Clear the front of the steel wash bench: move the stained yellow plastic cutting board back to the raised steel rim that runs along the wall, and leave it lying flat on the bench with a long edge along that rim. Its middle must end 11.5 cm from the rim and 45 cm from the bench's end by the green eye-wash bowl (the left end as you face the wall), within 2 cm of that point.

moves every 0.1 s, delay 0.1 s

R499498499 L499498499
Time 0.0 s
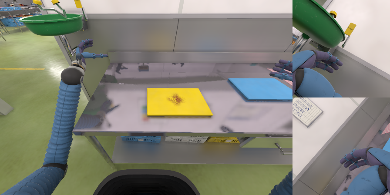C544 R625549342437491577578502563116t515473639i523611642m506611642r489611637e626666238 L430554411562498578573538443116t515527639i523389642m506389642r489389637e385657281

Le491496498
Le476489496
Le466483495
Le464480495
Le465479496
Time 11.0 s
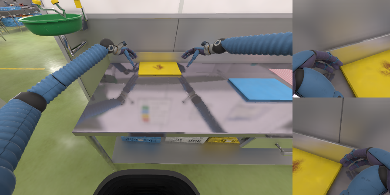C544 R577589447438578506496489599116t516474639i523611642m507611642r489612637e654519312 L477589447562578506497510401116t516526639i523389642m507390642r489388637e369586329

R498476454m499500500e515476470 L499477454
R498482451e515478469 L499482452
R499489459e511485476 L499489459
R499492473e506492486 L500492473
R499498486e502499496 L500499487
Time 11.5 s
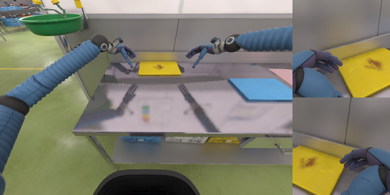C544 R577580425438578506497489599116t515473639i523611642m506611642r489612637e663505294 L477580425562578507497511401116t515527639i523389642m506389642r489388637e357583321

Re500503502 L499500496
R499498499 L499498498
hold
hold
hold
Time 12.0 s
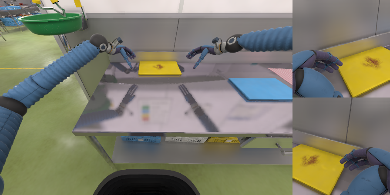C544 R577580423438578505496490599116t515473639i523611642m506611642r489612637e663504291 L477580423562578506497510401116t515527639i523389642m506389642r489388637e355583319

hold
hold
hold
L499498498
hold
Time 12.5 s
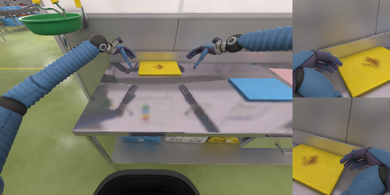C544 R577580423438578505496490599116t515473639i523611642m506611642r489612637e663504291 L477580423562578506497510401116t515527639i523389642m506389642r489388637e355583319

hold
hold
hold
hold
hold
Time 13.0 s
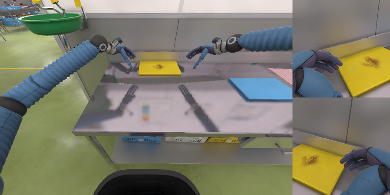C544 R577580423438578505496490599116t515473639i523611642m506611642r489612637e663504292 L477580422562578506497510401116t515527639i523389642m506389642r489388637e355583319

hold
hold
hold
hold
hold
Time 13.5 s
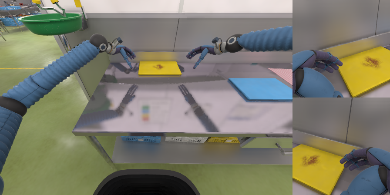C544 R577580423438578505496490599116t515473639i523611642m506611642r489612637e663504292 L477580422562578506497510401116t515527639i523389642m506389642r489388637e355583319

hold
hold
hold
hold
hold
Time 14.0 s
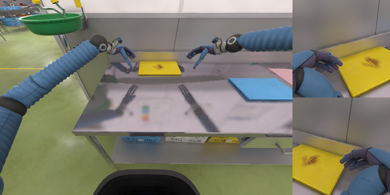C544 R577580423438578505496490599116t515473639i523611642m506611642r489612637e663504292 L477580422562578506497510401116t515527639i523389642m506389642r489388637e355583319

done
